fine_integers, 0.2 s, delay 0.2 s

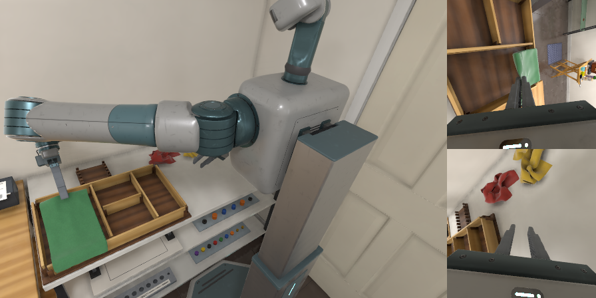R 494 -28 79, 47 33 -82, -43 -72 -54, 34. L 480 557 159, -63 0 -77, -77 1 63, 4. Base. Camera -319 550 855, 62 -56 -56, -60 -79 12
49413,-2818,7928,-24906,7851,-5046,3424,48010,55673,15902,18128,-18360,-6485,355,0,0,0

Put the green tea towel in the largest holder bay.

49418,-2829,7913,-24905,7851,-5042,3424,50025,55639,15747,18424,-18625,-6185,0,0,11,2
